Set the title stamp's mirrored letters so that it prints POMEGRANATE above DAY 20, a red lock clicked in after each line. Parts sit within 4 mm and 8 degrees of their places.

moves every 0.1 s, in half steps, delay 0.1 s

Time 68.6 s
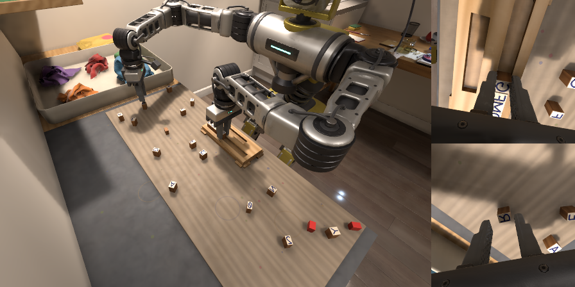C546 R429614418500600501508501400031e460555483 L508619370500600500423500437019e547563309

hold
L501504498498498499500
L501504498498492499500
L498504499
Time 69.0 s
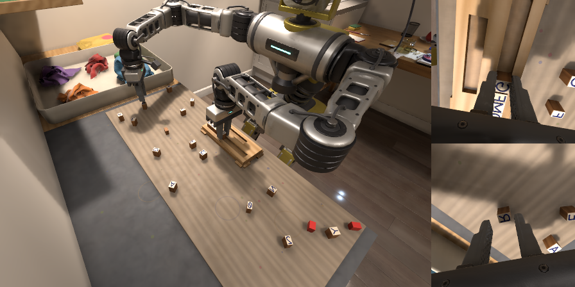C546 R429614418500600501508501400031e460555483 L508619370500600500422500438019e547563309

L500504500500500500500
L500504500500506500500
L499504502500506500500
L499504502500500500500
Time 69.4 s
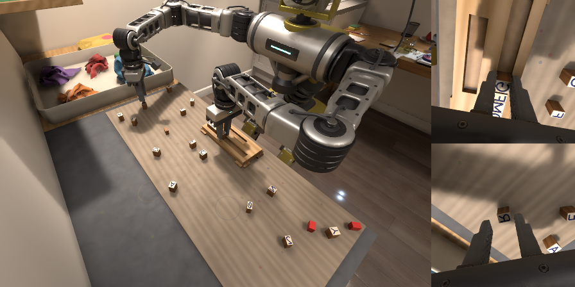C546 R429614418500600501508501400031e460555483 L508619370500600500421500439019e547563309

L502504501500494500500
L502504501500494500500
hold
L503504500500504500500
